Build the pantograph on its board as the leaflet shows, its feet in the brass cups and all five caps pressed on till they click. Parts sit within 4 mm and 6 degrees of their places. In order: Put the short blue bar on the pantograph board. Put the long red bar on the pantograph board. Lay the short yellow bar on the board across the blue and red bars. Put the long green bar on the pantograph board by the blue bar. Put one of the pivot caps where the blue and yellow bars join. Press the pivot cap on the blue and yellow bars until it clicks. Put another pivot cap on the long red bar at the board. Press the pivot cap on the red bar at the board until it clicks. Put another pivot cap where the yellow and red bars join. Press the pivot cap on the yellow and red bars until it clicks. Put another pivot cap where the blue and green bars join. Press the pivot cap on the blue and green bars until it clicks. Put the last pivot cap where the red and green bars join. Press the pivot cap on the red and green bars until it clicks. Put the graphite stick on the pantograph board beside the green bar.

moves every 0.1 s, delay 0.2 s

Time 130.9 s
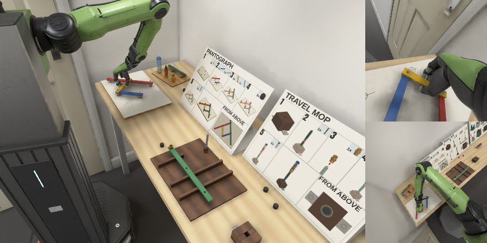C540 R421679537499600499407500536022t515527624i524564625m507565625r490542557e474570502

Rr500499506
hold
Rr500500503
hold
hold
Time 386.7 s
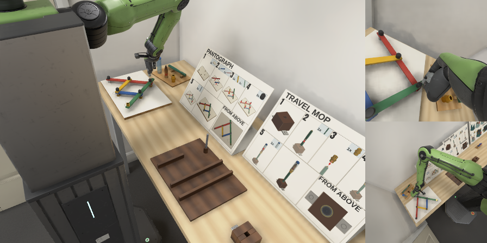C540 R457668548499600500472500596000t521544580i517549624m506543575r490541566e493560493

Rt500500501i500501501
Rt499499513i499513503m500501507
Rt497486535i500527505m499510530
Rt495459541i502542502m499538546
Rt495448526i506544497m501559538
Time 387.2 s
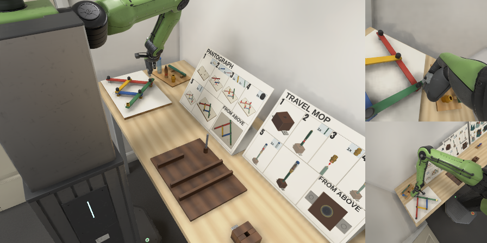C540 R457668548499600500472500596000t520542597i517560628m506544587r490541566e493560493

Rt497459507i505526497m501550518
Rt499482499i504513497
Rt500494499i502507498m501509500
Rt500498499
Rt500504501i501496500m500496499
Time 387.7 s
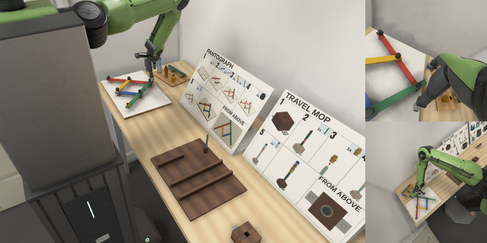C540 R457668548499600500472500596096t515490624i523604625m506605626r490541566e493560493

R499500499t500506501i501495501
R498500499i500495501
Ri500499500
Rt500510502i500495501m500495501r500500499
Rt500505500i500496500m500493500r500499500
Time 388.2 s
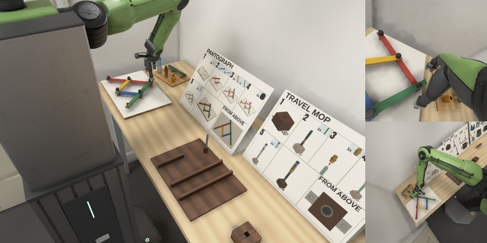C540 R457668547499600500472500596090t515495624i524599626m506601625r490541566e493560493

R499499500t500510499i500490499m500488500
Ri500491499m500488500
Rt500509499i500490499m500488500
R499500500t500512500i500487500m500488500r500501500
Rt500512500i500487500m500488500
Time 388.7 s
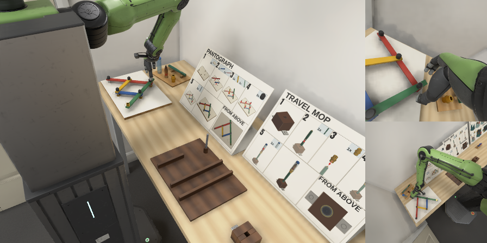C540 R456668547499600500472500596063t515508624i524586625m506585625r490540566e493560493

Rt500511500i500488500m500488500
Rt500508500i500495500m500495500
Rt500502500i500496500m500496500
Rt500502500
Rt500504499i500498500m500497499
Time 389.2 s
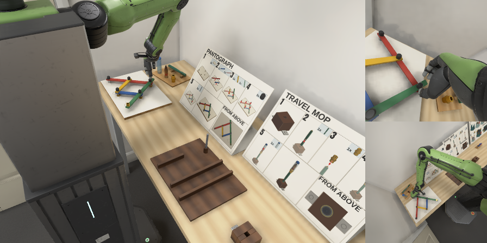C540 R456668547499600500472500596033t515522624i524570625m506570625r490541566e493560493

Rt501513497i499494499m500493498r500500497
Rt500500501i500500501m500499500r500499500
Rt500505499i500497499m500497499r500500499
Rt499495501i501502500m500503501r500500501
Ri500502500r500500501
hold
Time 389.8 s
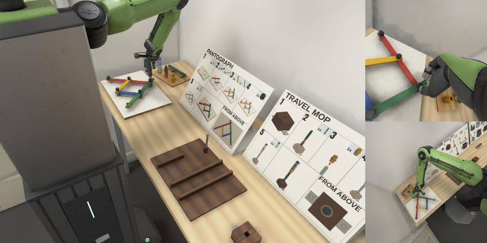C540 R456668547499600500472500596022t515529623i523566625m506566624r490540565e493560493

Rt500498501
hold
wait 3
R499501500
R499507500e500507500
R500514500e500514500
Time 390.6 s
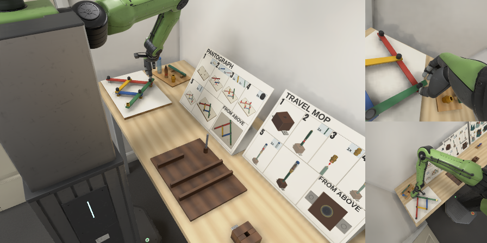C540 R456668547499600500472500596029t515525625i523569625m506568625r490540566e493560493

R500517500e500518500
R500515500e500515500
hold
hold
hold
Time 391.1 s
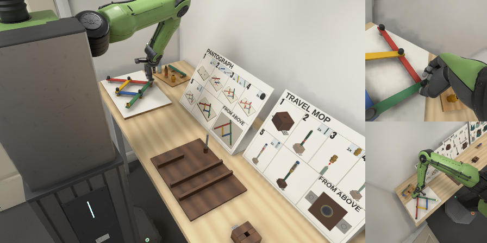C540 R456675547499600500472500596029t515525625i523569625m506568625r490540566e493567493

hold
hold
Rt500506500i500496500m500495500
hold
Rt500506500i500496500m500495500
Rt500505500i500496500m500495500
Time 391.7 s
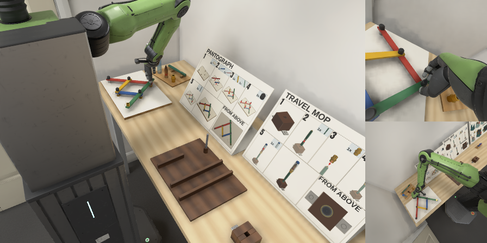C540 R456675547499600500472500596021t515529625i523566625m506565625r490540566e493566493

Rt500505500i500496500m500495500
Rt500505500i500495500m500495500
Rt500501500i500495500m500497500
Ri500495500m500500499
Rt500504499i500499500m500498499
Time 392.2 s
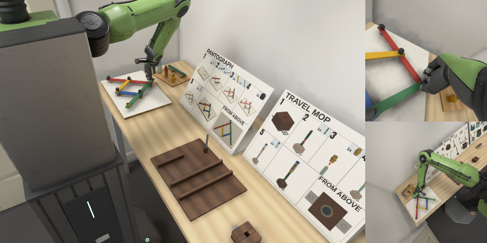C540 R456675547499600500472500596011t515533625i524560626m506559626r490540566e493566493

Rt501510497i500499499m500496498r500500499
Rt501513496i499497498m500494498r500500497
hold
Ri499496499r500500497
Rr500500497
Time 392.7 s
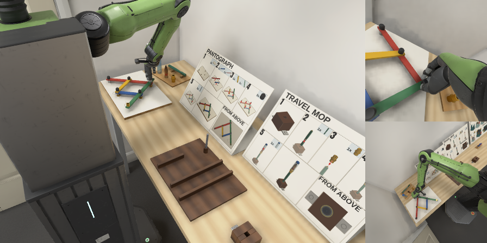C540 R456675547499600500472500596009t515535624i524559625m506559625r490540564e493566493

Rr500500497
Rm500494498r500500497
Ri499495498r500501497
Rt501512496m500493497r500501497
R499498500
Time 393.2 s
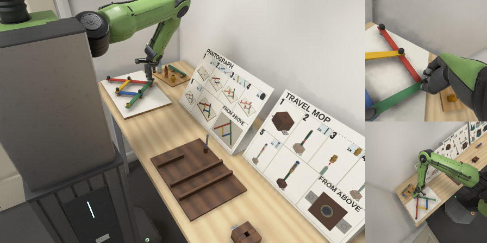C540 R456675547499600500472500596009t515535624i524559625m506559626r490540559e493566493

R499497500r500501498
Rt502513496
Rr500502499
R500500500t502514496
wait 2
Ri499495498m499493497
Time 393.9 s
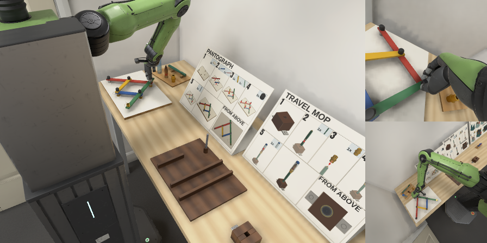C540 R456674547499600500472500596008t515535625i524559625m507559625r490543556e493566493

R499501500
R499502500
R500502500
hold
hold
hold
